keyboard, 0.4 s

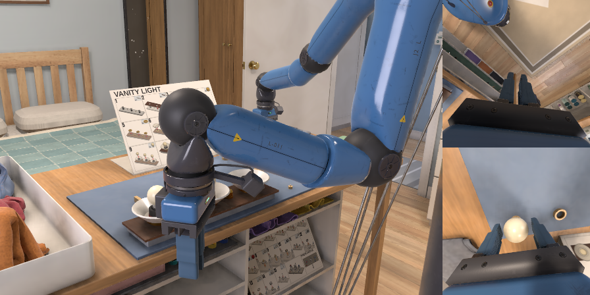R 170 470 1577, 0 100 0, -76 0 -65, 62. L -43 353 533, 0 100 0, -25 0 -97, 14. Base. Camera 1319, 0 31 95, 100 0 0

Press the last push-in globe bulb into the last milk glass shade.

R> x52
